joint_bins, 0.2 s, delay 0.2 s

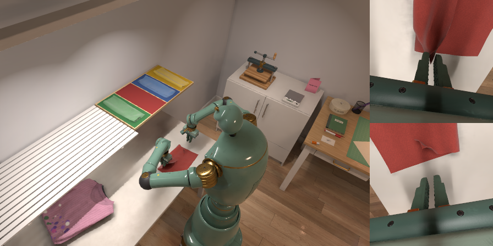R joints 76 42 -89 114 101 -98 12, 417 -156 862, 1 5 -100, 100 1 1, 11. L joints 76 36 -88 109 102 -100 13, 431 125 864, 0 -6 -100, -100 1 0, 10. Torso joints 319. Base. Camera -207 962 2302, 37 -61 -70, -81 -58 8

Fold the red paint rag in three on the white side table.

128 128 128 128 128 128 128 25 127 127 128 127 127 129 128 22 128 128 128 128
